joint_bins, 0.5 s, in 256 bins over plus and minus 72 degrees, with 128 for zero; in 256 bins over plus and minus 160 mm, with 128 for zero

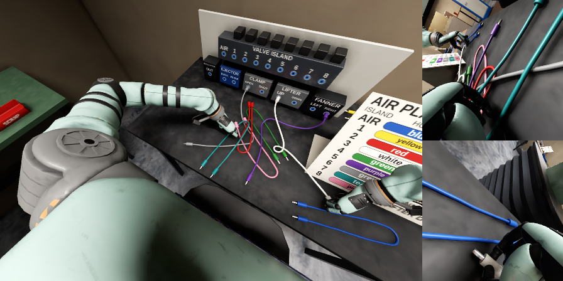R joints 92 74 -123 113 -60 52 29, 331 -255 11, 20 18 -96, -86 50 -9, 2, tips 14 28 90, 15 48 92, 5 38 53. L joints 48 63 -63 109 107 -47 -52, 419 150 2, 24 -9 -97, 16 99 -5, 9, tips 15 -24 91, 15 -55 92, 5 -36 62. Torso joints 275. Base. Head 30 56. Camera 101 35 535, 40 28 -87, 50 -87 -5

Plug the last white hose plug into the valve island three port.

128 128 128 128 128 128 128 0 128 128 128 128 128 128 128 128 128 127 127 128 127 128 128 127 29 128 128 128 128 128 128 128 128 128 128 128 128 128 128 128
